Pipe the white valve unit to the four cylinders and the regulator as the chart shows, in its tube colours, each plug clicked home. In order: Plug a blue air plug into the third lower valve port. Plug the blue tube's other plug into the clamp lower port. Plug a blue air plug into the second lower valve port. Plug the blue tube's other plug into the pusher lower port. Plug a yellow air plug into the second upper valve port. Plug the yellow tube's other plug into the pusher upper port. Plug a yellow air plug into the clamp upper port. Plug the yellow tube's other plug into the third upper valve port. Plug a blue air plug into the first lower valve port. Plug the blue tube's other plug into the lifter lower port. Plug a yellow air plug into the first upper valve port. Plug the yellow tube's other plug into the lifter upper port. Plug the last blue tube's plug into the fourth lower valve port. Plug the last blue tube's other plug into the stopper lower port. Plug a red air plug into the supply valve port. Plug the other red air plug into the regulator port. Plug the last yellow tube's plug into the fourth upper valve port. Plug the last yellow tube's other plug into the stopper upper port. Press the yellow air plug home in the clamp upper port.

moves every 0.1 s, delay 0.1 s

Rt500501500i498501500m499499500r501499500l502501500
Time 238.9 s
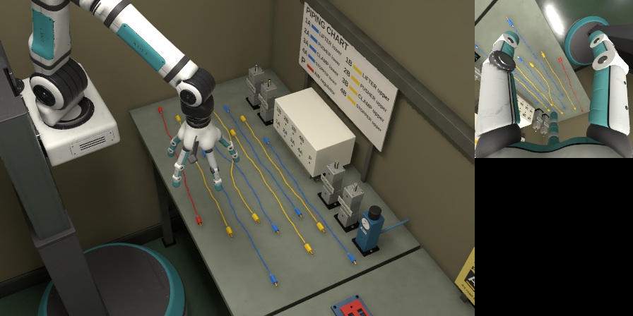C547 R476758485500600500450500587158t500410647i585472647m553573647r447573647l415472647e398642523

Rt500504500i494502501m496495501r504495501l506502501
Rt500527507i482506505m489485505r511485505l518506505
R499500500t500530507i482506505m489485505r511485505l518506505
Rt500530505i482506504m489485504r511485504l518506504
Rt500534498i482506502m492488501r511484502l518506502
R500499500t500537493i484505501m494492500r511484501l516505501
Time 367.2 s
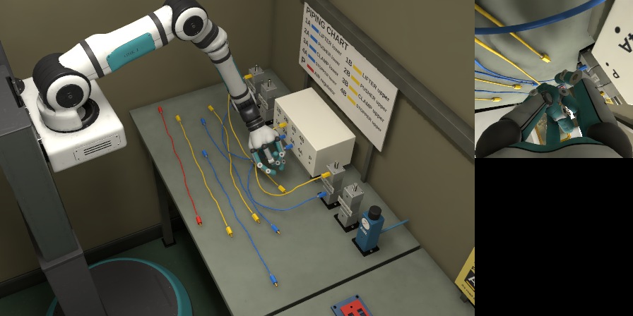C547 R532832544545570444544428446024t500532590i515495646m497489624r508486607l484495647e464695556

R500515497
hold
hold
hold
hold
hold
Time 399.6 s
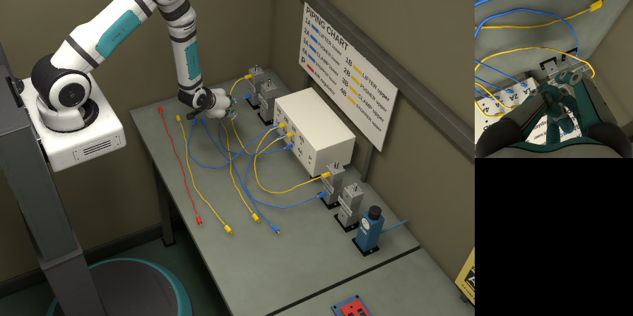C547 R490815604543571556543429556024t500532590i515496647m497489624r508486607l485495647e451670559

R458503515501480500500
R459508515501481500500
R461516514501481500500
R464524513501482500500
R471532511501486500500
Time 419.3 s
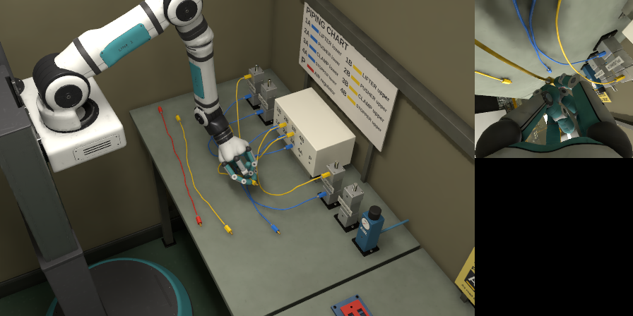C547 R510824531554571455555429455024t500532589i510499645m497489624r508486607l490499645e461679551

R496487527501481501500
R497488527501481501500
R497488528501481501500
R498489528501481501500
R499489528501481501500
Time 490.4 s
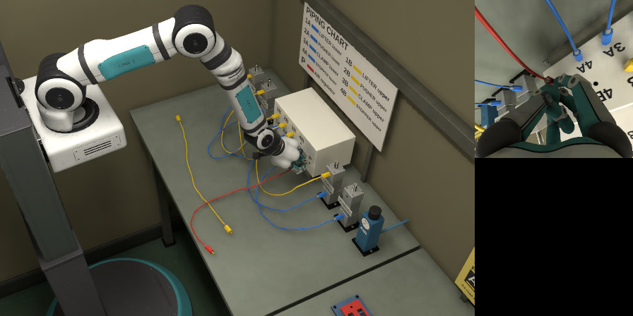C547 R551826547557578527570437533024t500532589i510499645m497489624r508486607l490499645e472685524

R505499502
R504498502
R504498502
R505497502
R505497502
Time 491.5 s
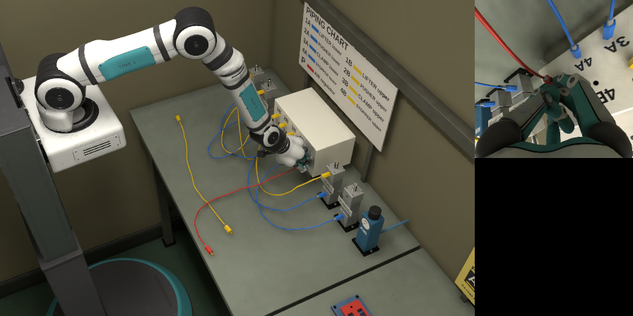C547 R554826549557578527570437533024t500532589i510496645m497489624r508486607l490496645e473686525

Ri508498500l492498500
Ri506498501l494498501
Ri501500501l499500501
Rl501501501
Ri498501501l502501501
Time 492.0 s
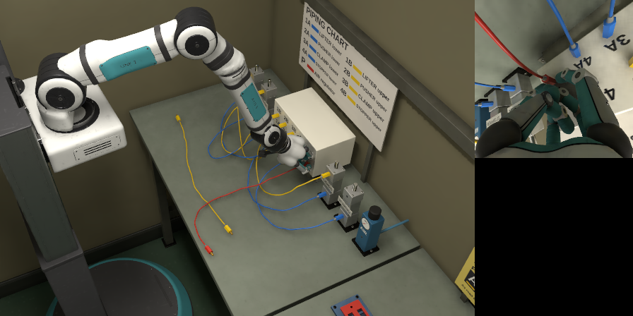C547 R555826550557578527570437533024t500532589i518494646m497489624r508486607l482494645e473686525

Rl502501501
hold
hold
R493499497501499499500
R488499494502499497500
R485500492502500495500
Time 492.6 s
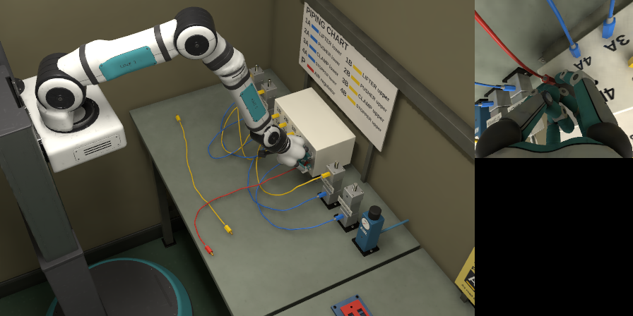C547 R554826549557577528570436533024t500532590i516495647m497489624r509486607l484495647e473686525

R485501492502500495500
R488504494502500495500
R492507496502500496500
hold
R498501499
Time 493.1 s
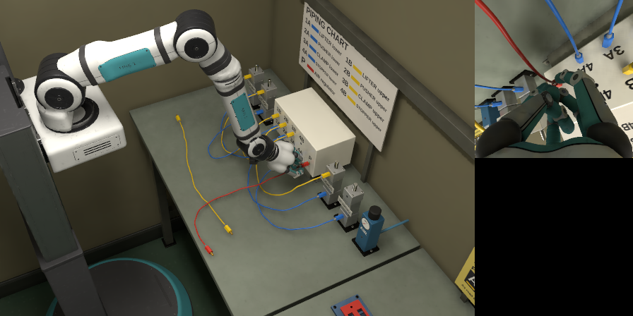C547 R548827546563571530564430531024t500532589i516495647m497489624r508486607l484495647e473687522

hold
R499499500
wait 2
Ri493502499l508502499
hold
Ri493502499l507502499
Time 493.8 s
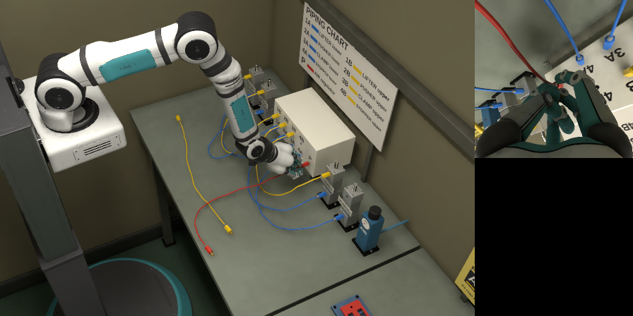C547 R548828546564571531564429531024t500532589i515495647m497489624r508486607l486496647e474688522

Ri496501500l503501500
hold
Ri498501500
hold
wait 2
R505499502
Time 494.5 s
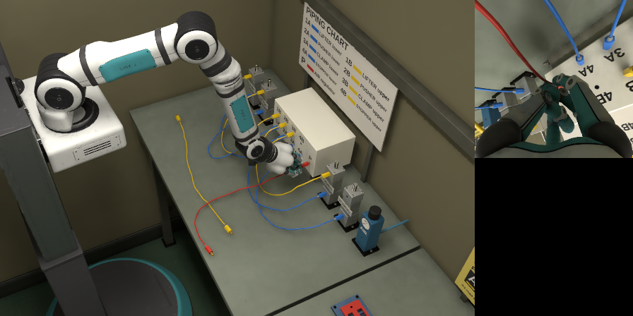C547 R548828546564571531564429531024t500532590i509497647m497489624r509486607l491497647e474688522

R509498504
R509498505
R509497505i498504499l502504499
R510497505i498508499l503508498
R512496505i497513498l504513496
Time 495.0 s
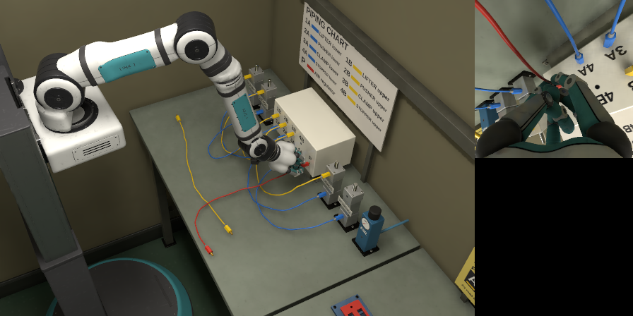C547 R550828547563572530565430531024t500532589i508493647m497489624r508486607l491493648e474688523

R513496506i496514497l506515495
R513495506501499498500i494515495l508515493
R511495505i495514495l510515492
R512494505
R508495503
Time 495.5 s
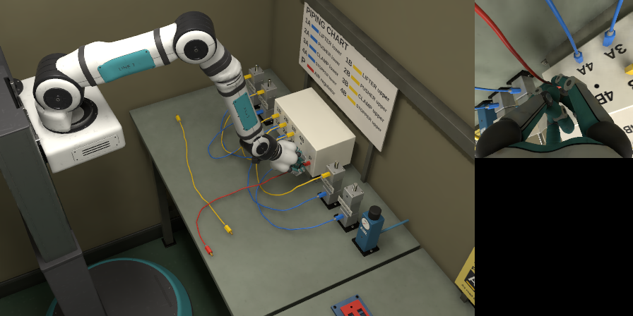C547 R551827547562572530565431531024t500532589i507496647m497489624r508486607l491496647e474688523

R504497502
R504497502
R505496502i500499499l503499499
Ri500496499l504496498
Ri500496498l505496497
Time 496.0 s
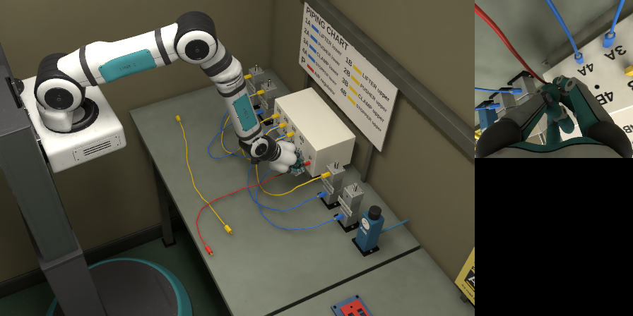C547 R550828547563572531565430531024t500532589i508498647m497489624r508486607l491498647e474688523

Ri498501498l505501496
Ri506498500l497498499
Ri508499500l492498500
Ri509500501l491500501
Ri508501502l489502503
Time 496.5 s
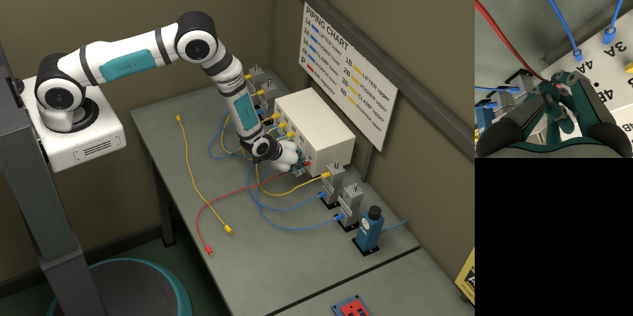C547 R552827548563571531564429531024t500532589i513491646m497489624r508486607l490491646e474688523

Ri500501501l494503503
Ri497501500l500502501
Ri496502499l504502499
hold
hold
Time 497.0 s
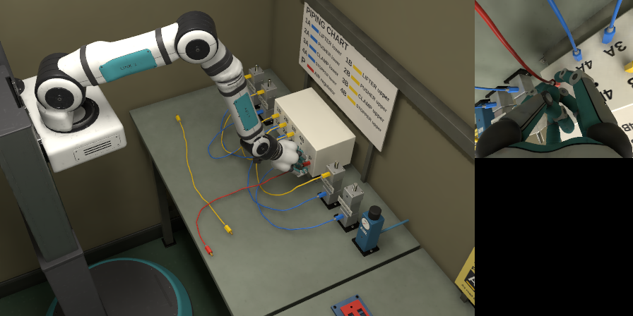C547 R552827548563571531564429531024t500532590i516493647m497489624r509486607l482494648e474688523

Ri500501500l501501499
hold
hold
R491493495
R483486490500501500500
R473480482500504500500
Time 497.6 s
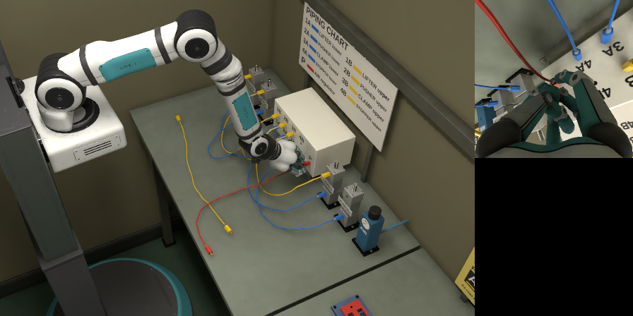C547 R550825546564571531564429531024t500532589i515495647m497489624r508486607l485495647e473687523

R466480477500507500500
R465483475500512500500
R467486476500517500500
R469489477500519500500
R470491478500519499500
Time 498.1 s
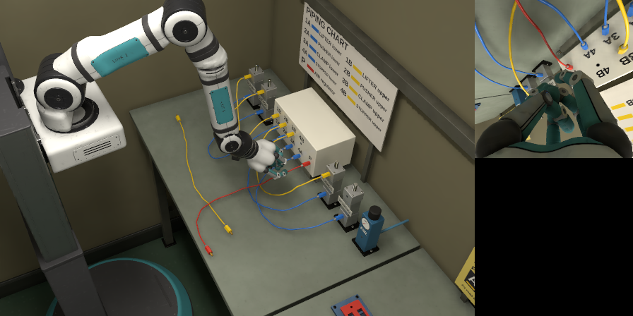C547 R533816534569571518569429517024t500532589i515495647m497489624r508486607l485495647e468674520

R470493477500520499500
R470493476500520500500
R471494477499519500500
R471495477499519500500
R471497477500520500500
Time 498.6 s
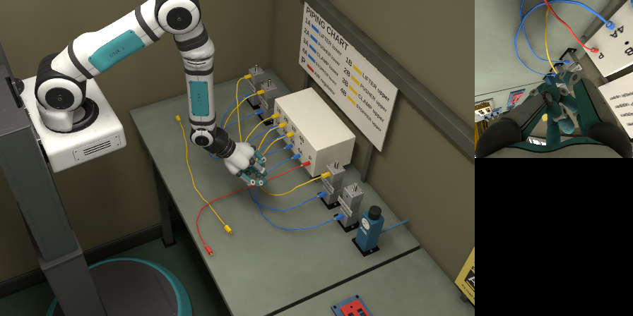C547 R518813521571570493570429493024t500532589i515495647m497489624r508486607l485495647e464668524

R471498476500520500500
R471499476499520500500
R471500476499520499500
R471502477500520499500
R471503476500519500500
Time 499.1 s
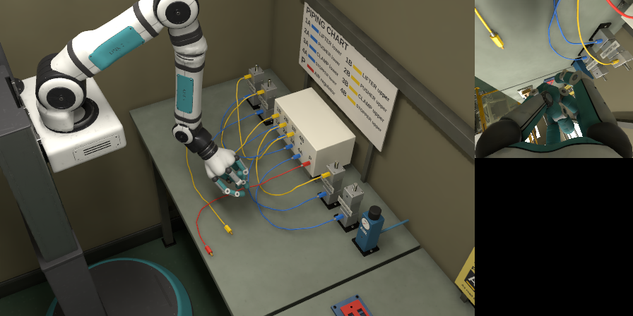C547 R502812508564570468562429469024t500532589i515495647m497489624r508486607l485495647e463666528

R472504476500519500500
R472506476499520500500
R473509476499520500500
R473512477499519500500
R473518476500519500500
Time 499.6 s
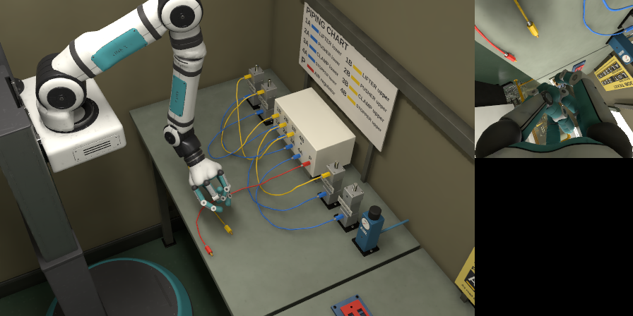C547 R487816495549570448548428449024t500532590i515495647m497489624r509486607l485495647e465670529

R473524476500517500500
R475532478500512500500
R480536482500507500500
R487534489
R494526495
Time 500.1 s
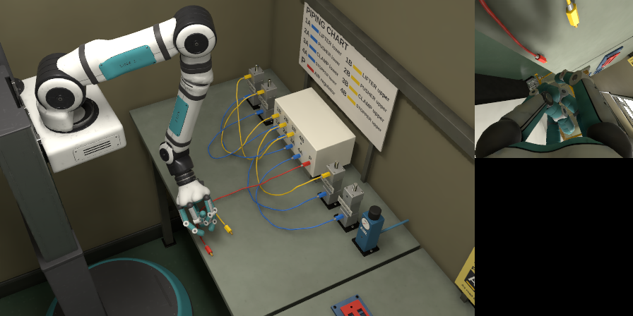C547 R475832484536570438535428440024t500532589i515495647m497489624r508486607l485495647e473686527

R497514498
R499504499
R499500500
hold
R500500499
R502503494
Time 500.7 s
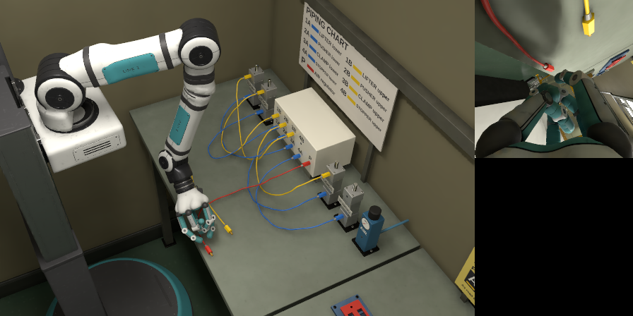C547 R474837483536570438535428440024t500532590i515495647m497489624r509486607l485495647e475695526

R504507490
R504513490
R504517493500500500500
R501516496
R500512498
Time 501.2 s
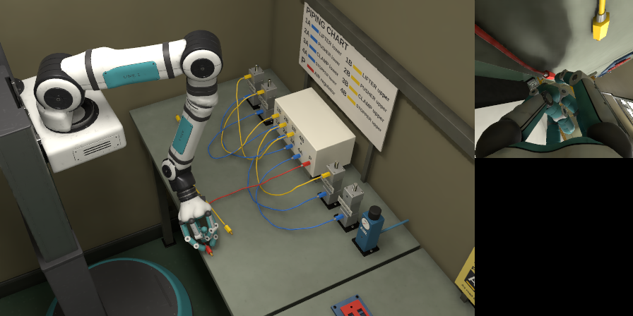C547 R476843479536570438535428440024t500532589i515495647m497489624r508486607l485495647e477700521

R499506499500500500500
hold
hold
Ri493503499l509503498
Ri487505494l513504494
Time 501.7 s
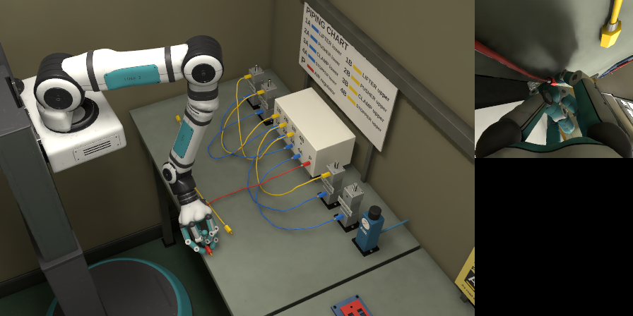C547 R476846479536570438535428440024t500532589i515495647m497489624r508486607l485495647e477703520

Ri487505493l513504493
Ri484504490l515504490
Ri484502490l516503490
Ri484501490l516501490
Ri484500490
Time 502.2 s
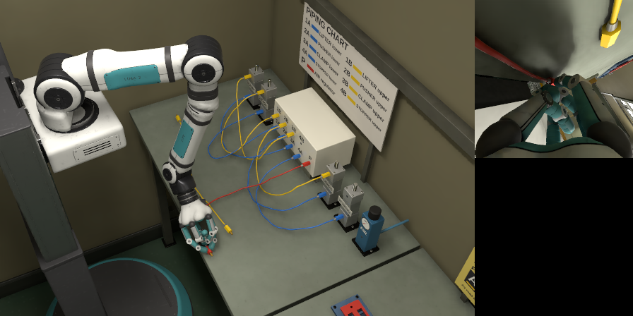C547 R476846479536570438535428440024t500532589i510499645m497489624r508486607l490499645e477703520

hold
hold
R503491500
R509482499
R522477497500498500500
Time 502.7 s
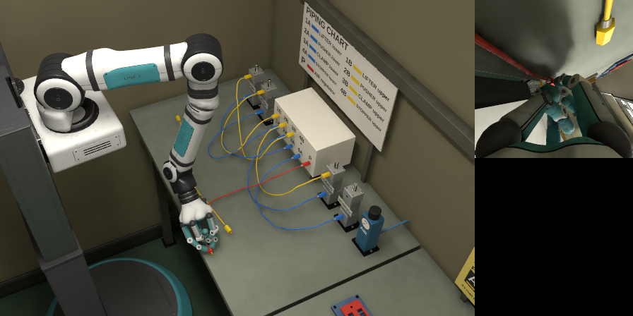C547 R478843479536570438535428440024t500532589i510499645m497489624r508486607l490499645e477702520

R534477495500495500500
R540480494500490500500
R539483494501485500500
R536487494501481501500
R534490494501480501500
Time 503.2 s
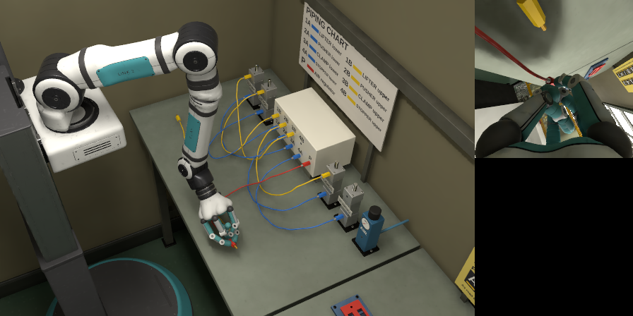C547 R496833477546570446545429446024t500532590i510499645m497489624r509486607l490499645e475689513

R534491495501480500500
R534492495501480500500
R534492495501481501500
R534493495501481501500
R535493496501480501500
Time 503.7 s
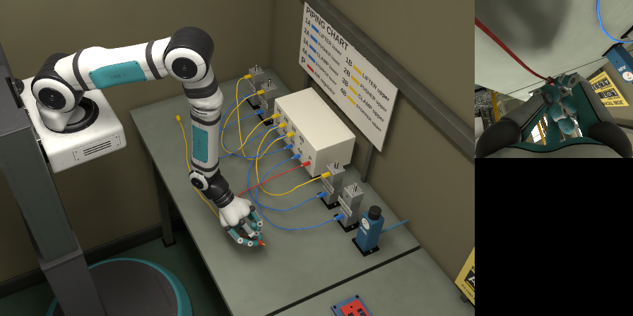C547 R515829475560572465563431465024t500532589i510499645m497489624r508486607l490499645e472683499

R535494496501480501500
R534494495501480501500
R534494495501481501500
R535494495501481500500
R535495496501480501500
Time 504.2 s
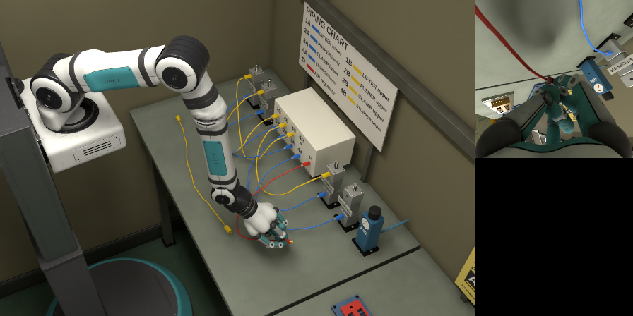C547 R535827474567573489573432489024t500532590i510499645m497489624r509486607l491499645e469682488

R533495497501481501500
R532495497500482501500
R530496498500483501500
R529496498500483501500
R528496498500484500500
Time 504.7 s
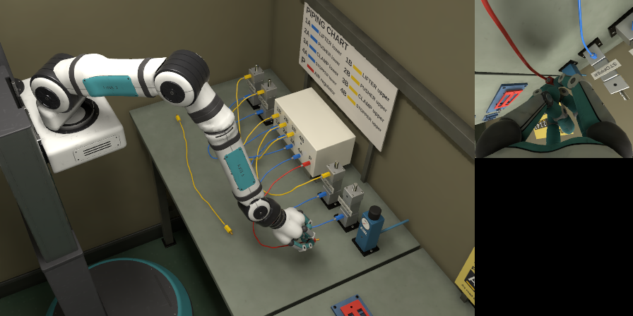C547 R553825472565575511574434513024t500532589i510499645m497489624r508486607l491499645e469686482

R530496499500484500500
R532497500500485501500
R537498500500488501500
R542499502500492501500
R537500505500496500500
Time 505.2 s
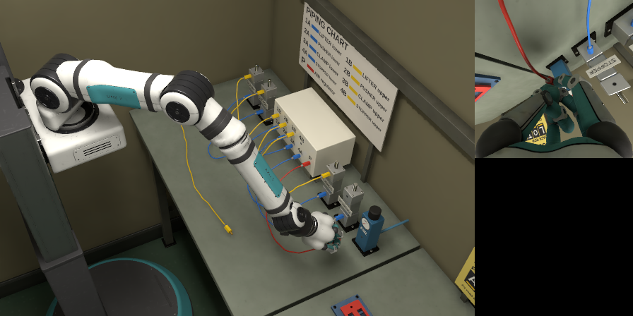C547 R571824472559576527569435531024t500532590i510499645m497489624r509486607l491499645e471698480

R528500507
R515500505
hold
hold
hold
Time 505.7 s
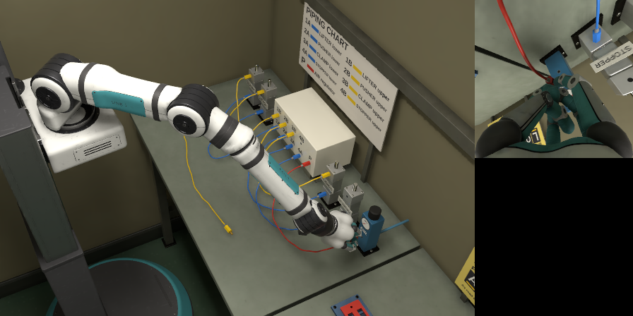C547 R582825474559576529568435533024t500532589i510499645m497489624r508486607l491499645e473710482

hold
hold
hold
R499498501
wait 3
R499505504499499502500
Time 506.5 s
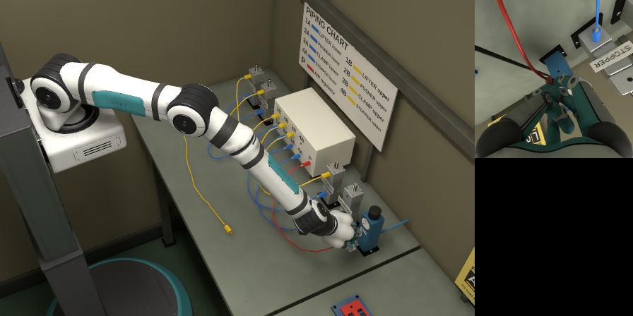C547 R582825474559576528568435533024t500532589i510499645m497489624r508486607l491499645e473710482

R500511506498499504500
R501516508497500504500
R503515507498500503500
R504510506499500502500
R505503504
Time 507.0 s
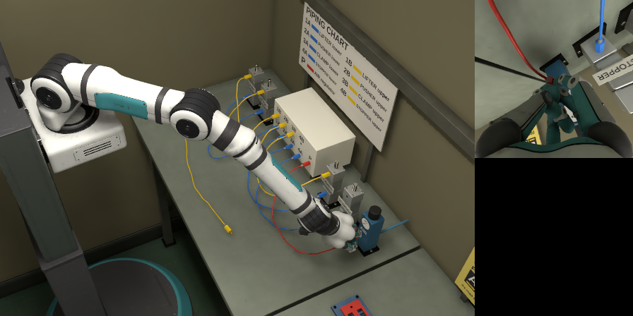C547 R583831477554580527571439535024t500532590i510499645m497489624r509486607l491499645e474716485

R505499504
R504499504
R504498503
R503497503
R504496503
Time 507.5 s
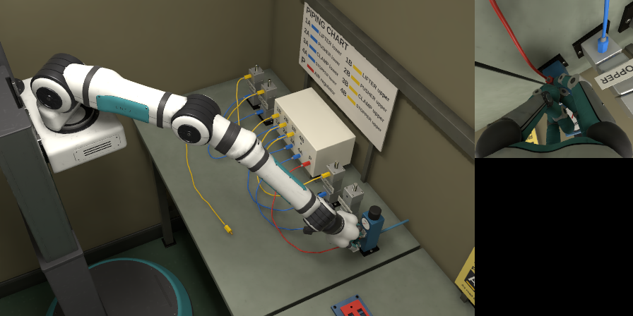C547 R586833479554580526572440535024t500532589i510498645m497489624r508486607l491498645e474721486

R504496503
R503497503
hold
hold
hold
